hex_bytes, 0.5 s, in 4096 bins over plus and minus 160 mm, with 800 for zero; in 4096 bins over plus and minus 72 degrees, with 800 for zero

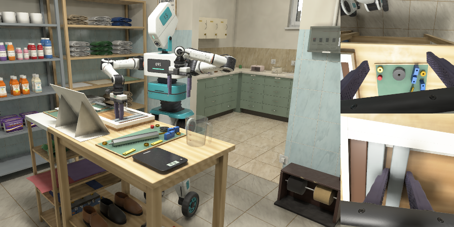R -326 534 1801, 0 100 0, -70 0 72, 38. L 57 357 1765, 0 100 0, 82 0 -57, 128. Base. Camera 572, 0 26 96, 100 -1 0

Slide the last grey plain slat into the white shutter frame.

7D6880656801802855B40800800800800800800000800800800
